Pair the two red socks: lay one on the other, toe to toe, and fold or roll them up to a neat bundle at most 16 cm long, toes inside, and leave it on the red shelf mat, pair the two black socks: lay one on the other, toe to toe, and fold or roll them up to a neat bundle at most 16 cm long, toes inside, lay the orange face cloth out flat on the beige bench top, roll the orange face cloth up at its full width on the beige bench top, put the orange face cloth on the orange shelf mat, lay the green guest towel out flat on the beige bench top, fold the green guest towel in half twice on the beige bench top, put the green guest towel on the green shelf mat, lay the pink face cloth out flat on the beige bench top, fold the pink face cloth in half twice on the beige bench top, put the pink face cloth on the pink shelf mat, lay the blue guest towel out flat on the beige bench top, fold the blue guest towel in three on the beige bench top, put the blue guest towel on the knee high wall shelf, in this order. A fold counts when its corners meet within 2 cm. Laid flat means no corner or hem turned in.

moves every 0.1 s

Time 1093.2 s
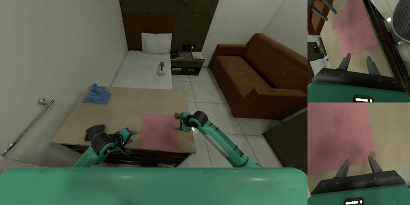C548 R537661339470587539513464592061e614637251 L468650315544578545446563444051e389642225 E500550

R498497461511506488500 L499485515498500501500
R499497462512506488500 L498485515498500502500
R499496462512505489496 L499485516499500502505
R499496462511505488500 L500486516499500501500
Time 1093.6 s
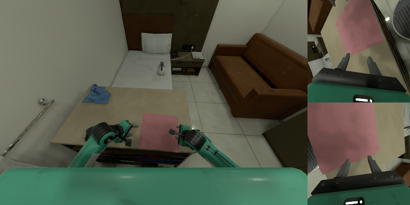C548 R536660323488583555512446583057e613639237 L468643322542580543444560442056e391645237 E500550

R500497471508505491500 L500489512499500501500
R500498486504503496500 L499494505499500501500
hold
hold
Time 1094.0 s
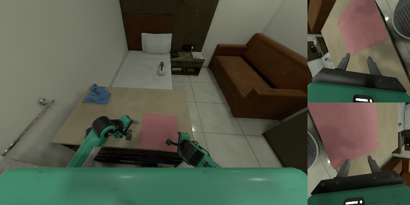C548 R536659315497579562512439578057e611640230 L468641325541581542444559442056e393645244 E500550

hold
L501499499
L504498499501502499500
L508498498501504497500e496499503
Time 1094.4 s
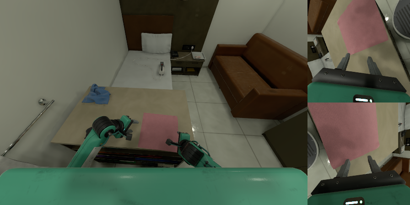C548 R536659315497579562512439578057e611640230 L468641325541581542444559442056e393645244 E500550

L513496497502506495500e496498503
L519494495503509494500e497499502
L524492493504511492500e498498501
L529489492504513489500e497498501
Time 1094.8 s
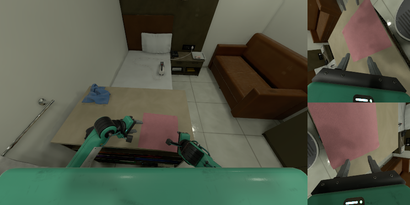C548 R536659315497579562511439578057e611640230 L476638323554575539443566452056e392645244 E500550

L532486490505514486500e497498502
L534482488506515484500e496499502
L536478486506515482500e496498503
L536473484507514480500e495497503
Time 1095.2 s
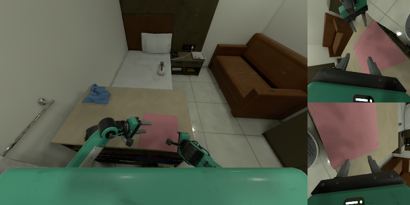C548 R536659315497579562511439579057e611640230 L491631319576557530451582470056e390644246 E500550

L534469483507513477500e494497502
L531465484506511475500e494497503
L526462487506509473500e494496503
L520460491505505472500e493496503
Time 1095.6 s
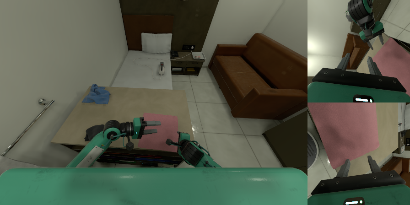C548 R536659315497579562511439578057e611640230 L505617312595524519479597484056e388643247 E500550

L513460496503500472500e493496503
L507462503501496473500e493496504
L500467511498492474500e494496504
L494473520495488476500e494496504
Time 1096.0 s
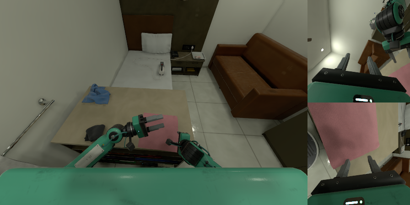C548 R536659315497579561511439579057e611640230 L508601314596485524519597486056e385641249 E500550

L489480526494484479500e495497504
L485486531493480483500e497498505
L482491533491478487500e500499506
L481495532490477491500e502500507
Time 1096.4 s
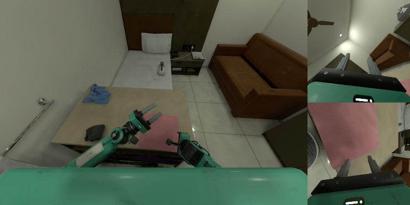C548 R536659315497579561511439579057e611640230 L502595327579467552547587485056e383640251 E500550

L480500529489476494500e503500508
L480510527486477498500e503500510
L481519523484478502500e503500510
L482527518483480506500
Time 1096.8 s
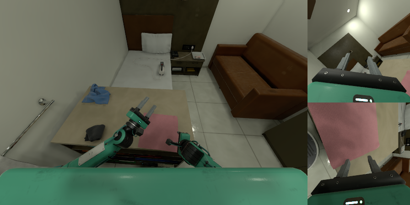C548 R536659315497579561511439579057e611640230 L494599339555477580555583486056e384639255 E500550

L483533512481483509500
L485539506480485512500
L487541500480488514500e504500510
L488542493479491516500e502499511
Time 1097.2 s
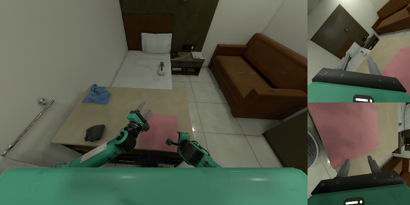C548 R536659315497579561511439579057e611640230 L487616343537510592545585473056e386639259 E500550

L488542488479493517500e502499510
L488539484480495518500e503499509
L488536480481497518500e503499508
L489532478482499517500e502500508
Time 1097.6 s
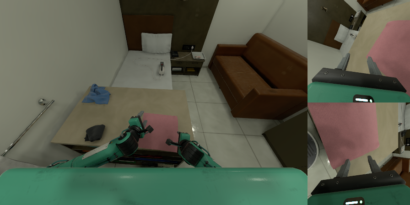C548 R536659315497579562512439578057e611640230 L482633336522545586525583450056e386639262 E500550

L490528478484501516500e502500507
L490524478485502514500e502500506
L490519479486502513500e502499506
L491515480488502512500e502499505
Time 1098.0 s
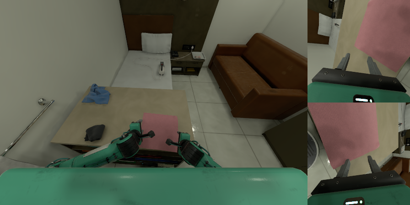C548 R536659315497579561511439579057e611640230 L477644327512567573506573432056e387638264 E500550

L493512483491502510500e502500504
L494509487493502507500
L496506491495501505500
L497503494497501503500
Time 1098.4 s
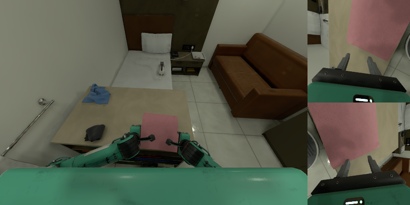C548 R536659315497579561511439579057e611640230 L475648322506575566496566425056e387638266 E500550

hold
hold
hold
R499502491501500498504 L500507492500500500505
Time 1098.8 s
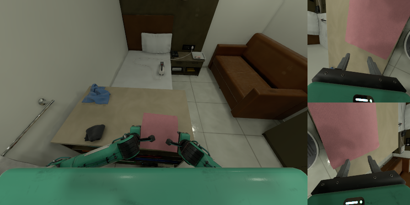C548 R536659315498579562511439578057e611640230 L475649321505576564495564424056e387638265 E500550

R499505484502500497500 L499515485501500500503
R499506481503500497500 L498517482
R499507481503500497500 L498517482
R499507481502500497500 L499517483501500500500
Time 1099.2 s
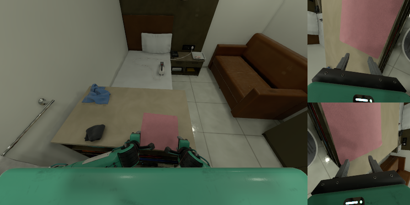C548 R536662307501576565508436576061e612638224 L474657314505576565495565424059e384639259 E500550

R499507481502500497500 L499518483501499500503
R499507481502500497500 L498518483501499500500
R499509482502500497505 L498518483501500500500
R499515489 L499521489
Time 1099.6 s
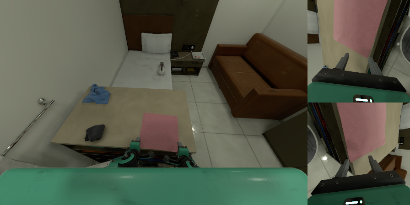C548 R535666300504574567505433574066e612637217 L473665307504575566495566425062e382639252 E500550

R499522496 L500525496
R500524500500500500497 L500527500e498499498
R501524500 L500526500e498499499
R500517499 L500517499
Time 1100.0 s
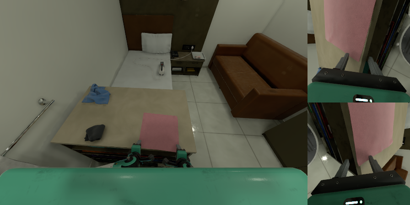C548 R535677300505574567505433574063e612636215 L473676307504575566495566425062e381638250 E500550

R500509499 L500509498
R500505499 L500505499
R500504499 L500505499
R500503498 L499503497
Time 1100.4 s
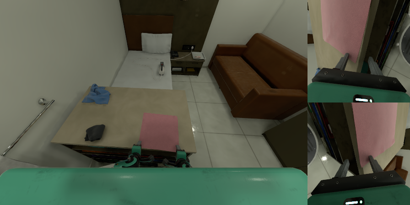C548 R535679300505574567505433574063e612636215 L473679307504575567495567426063e381638249 E500550

R500503496 L499501494
R500503495 L499501492
R500503495 L499501491
R500503495 L499501491
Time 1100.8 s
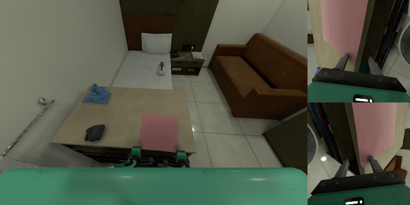C548 R535679299505573568505432573064e612636214 L473679305505574567495567426063e380638247 E500550

R500502494 L499501492
R500502494 L499501492
R500503495 L499501492
R499503495 L499501492
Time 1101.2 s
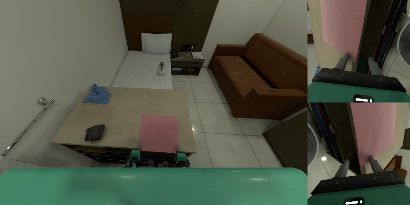C548 R535679298505573568505432573064e612635213 L473679301505574567495567426063e380638246 E500550

R499502495 L499501492
hold
L500501497
hold
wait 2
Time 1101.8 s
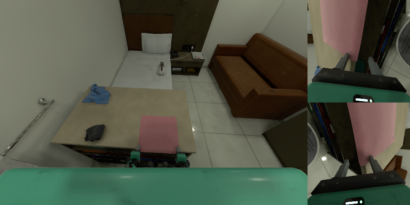C548 R535679297505573568505432573064e612635213 L473679300505574567495567426063e379638245 E500550

R500500499498500500503 L500499500
R500498500498500500496 L500496501499500500497
R500497501499500500500 L501494502
R500495502500500500493 L501494503500500500500
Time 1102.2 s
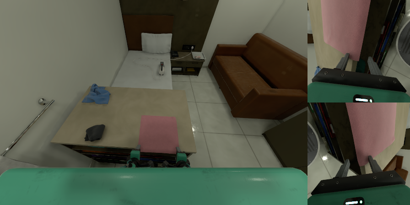C548 R535678297505574567505433574058e612636213 L473677301505575566495566425060e380638245 E500550

R500497503 L501496505
R500499506 L500499507500500500496
R501500507 L500500509
R501500507500500500488 L500500509500500500490
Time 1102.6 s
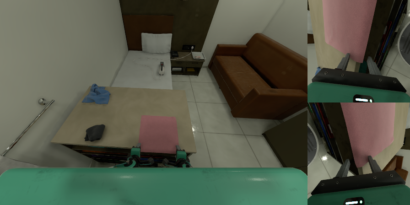C548 R535677300505574567505433574049e612636215 L473677304505575566495566425047e380638247 E500550

R501498506 L501499507
R501498504500500500493 L500497505501500500494
R500497501 L500496502
R500497498499500500494 L500495498500500500492
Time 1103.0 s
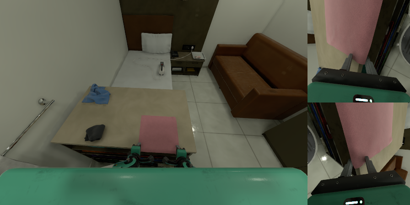C548 R535676302505574567505433574035e612637216 L473676306504575566495567426033e380638248 E500550

R500495496 L500495496500500500494
R500495496500500500490 L500494496500500500494
R499495496500500500493 L499495496500500501494
R499496496500500500494 L499496496500500501492
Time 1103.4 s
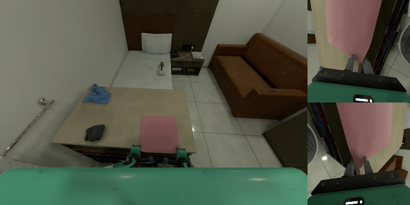C548 R535674300505575566505434575026e612637216 L473674305504575566495567426027e380638248 E500550

R500497496500500500493 L500497496500500500500
R500497496500500500497 L500497496500500500488
R500497497 L500497497
R500498498501500500494 L500498498500500500483
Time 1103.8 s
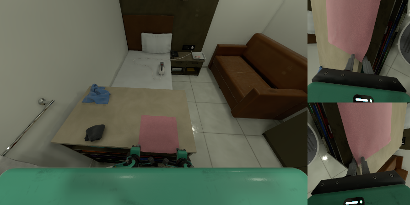C548 R535674299505575566505434575016e612636215 L473673304504575566494566425026e380638247 E500550

R500498499 L500498499e498498503
R499498498500500500500 Le498498503
L500499499
R500499499
hold
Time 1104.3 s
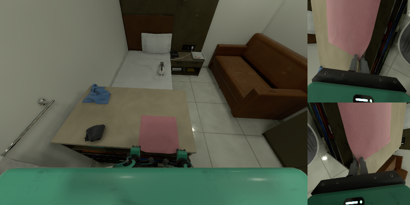C548 R535673299505574567505433574009e612636214 L473673303504575566495566425010e380638248 E500550

R500500499500500500497 L500499499500500500497
R500500499
L499500499500500500504
R500500499500500500504
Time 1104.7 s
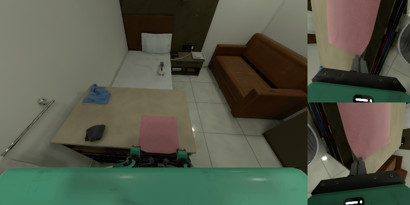C548 R535673299504574567505433574004e612636214 L473673303504575566495566425007e380638248 E500550

hold
R500501498500500500497 L500499499501500500497
hold
L500500498
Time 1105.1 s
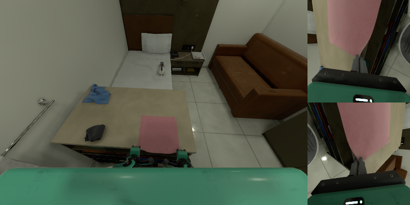C548 R535673299504574567506433574004e612636214 L473672303504574567495567426003e380638248 E500550

R500501499499500499509 L500502498499500500504
R500504497498500499500 L500502498
R500502499
L500499499500500500495
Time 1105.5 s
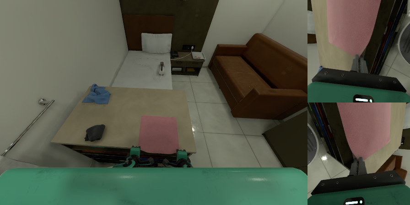C548 R535673299505574567505433574005e612636214 L473673303504575566495567426004e380638248 E500550

hold
R500500499
hold
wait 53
R501496498 L500498497
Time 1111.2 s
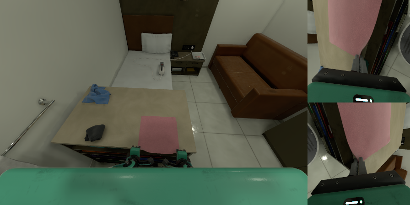C548 R535673299505574567505433574005e612636214 L473672303504574567495567426002e380638248 E500550

R501493497 L500495496
R500491499498500500495 L500492499498500500500
R499490501496500500500 L500490501496500500500
R500489502496500501500 L500489502495500500500
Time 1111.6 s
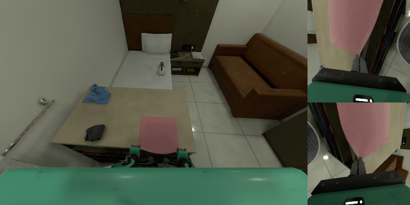C548 R535670299505576564505435576002e611637215 L473669303504576564495565424002e380638249 E500550

R500490502496500501500 L500491502496500501500
R500494500497500500500 L500494500
L501497499499500500500
R500500499
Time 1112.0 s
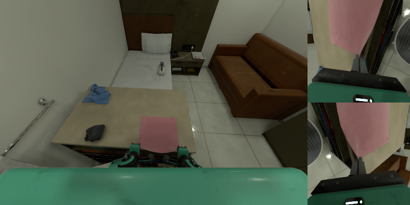C548 R535667299504579561506439579002e610638217 L473667303504579561494561421002e382639250 E500550

hold
hold
hold
R500492504495500500500 L500492505495500500500
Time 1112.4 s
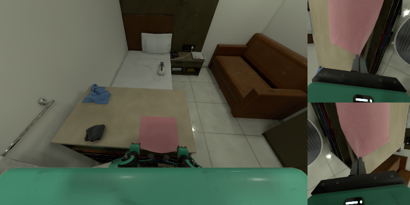C548 R535667299505580560506439579002e610638217 L473667303504580560494560420002e382639250 E500550

R500484510491500501500 L499484510490500501500
R501482513488500501500 L500482513488500501500
R501483513488500501500 L500483513488500501500
R501484513487500501500 L500483513488500501500
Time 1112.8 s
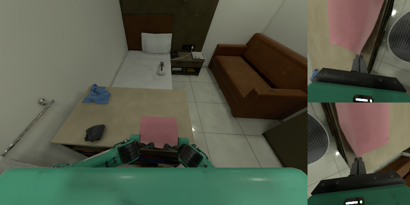C548 R535660305503589546506454589002e605642227 L473659309503589545493546411002e386640259 E500550

R501484514487500501500 L500484514487500501500
R501485516486500501500 L501486516486500501500
R500486517486500501500e482508544 L501487517486500501500
R499487518486500501500e509491564 L501487517486500501500e514495533
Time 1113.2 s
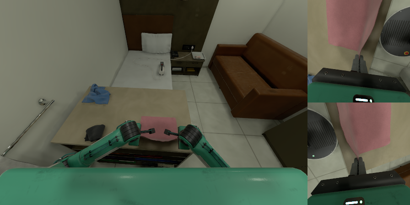C548 R535654312501596527507473596002e598647243 L473653316502597526493526404002e394640270 E500550

R501488518486500501500e534470580 L501488517486500501500e510490536
R504491519485500501500e533464572 L502491519486500501500e503481541
R503493519484500501500e520469555 L502493520485500501500e499476543
R501494520484500501500e509475544 L500494521485500501500e500475539
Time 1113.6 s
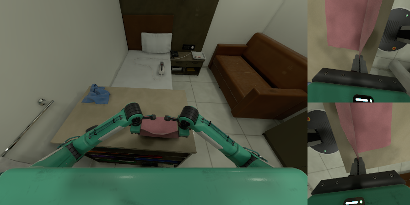C548 R536650319501600508507492599002e608634272 L474650323500600507492507401002e396633286 E500550

R501496521485500501500e504478538 L500495521485500501500e502477534
R501498522485500501500e501480534 L501497521485499501500e504479531
R500499522485500502500e498481531 L501498521485499501500e506480528
R500500521485501502500e497482528 L501501521485500501500e508482524
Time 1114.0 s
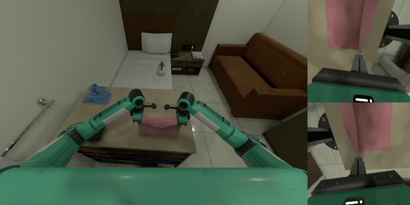C548 R537649329499599484507516599002e609625287 L474649333498599484493484401002e398624300 E500550

R501502520486501501500e497482526 L501503521486500500500e510484522
R501505520487500501500e496483525 L501505520487500500500e511485520
R501506519487500501500e494484524 L500506520487500501500e513485520
R501507519487500501500e492484523 L500507520487500501500e515485520
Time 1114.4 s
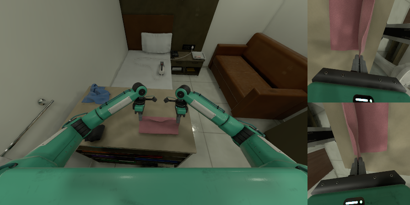C548 R537652339497592462507539592002e608618297 L475651343496592461493461408002e402617309 E500550

R501509520487500501500e489484524 L501509520487500501500e516484520
R500513519486500501500e487482525 L501512519487500501500e517480521
R500516518486500501500e485481525 L500514517486500501500e518478522
R500517518487500501500e482481525 L499517516487500501500e522478521
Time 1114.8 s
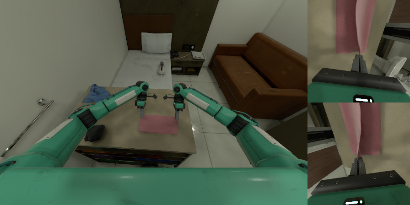C548 R538658347496582443506558582002e603610307 L475657351495582442494442419002e409609317 E500550

R499516516488500501500e479484524 L499518515488500501500e526481519
R500510510e485490515 L500511510493500500500e519488512
R500503503498500500500
R500498498
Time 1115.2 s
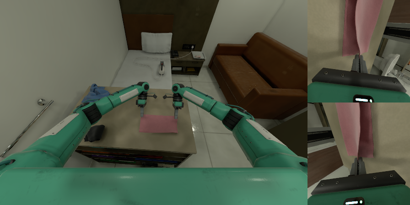C548 R538662351495576435505565576002e597606313 L475662355495576435494435424002e416604322 E500550

hold
hold
hold
hold
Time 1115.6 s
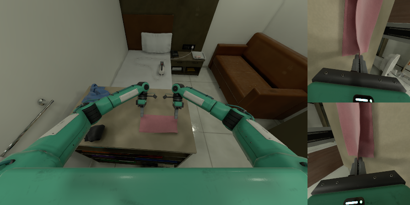C548 R538662351495576435505565576002e597606313 L475661355495576436494435424002e416604322 E500550

hold
hold
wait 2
R498504501498500500500 L498504501498500500500
R497509503496500500500e486497508 L497509503496500500500e514496505
